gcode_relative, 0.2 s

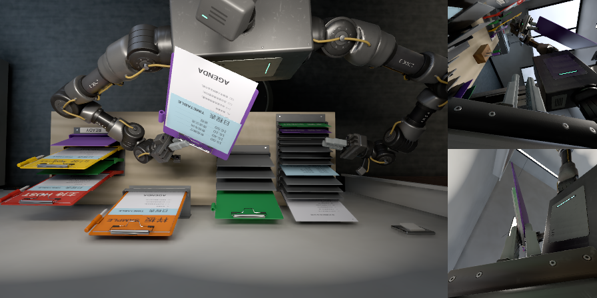R 326 -183 1191, -9 78 62, -73 38 -57, 12. L 351 312 1057, -24 -97 4, -40 13 91, 14. Base. Camera 390 -56 2106, -4 -1 -100, 6 100 -1

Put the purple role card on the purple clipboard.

T1 G91 G1 X0.0 Y0.0 Z0.0 A0.0 B0.0 C0.0 S0.3
T2 G91 G1 X-11.6 Y36.8 Z-37.5 A-2.6 B-11.3 C4.4 S14.0
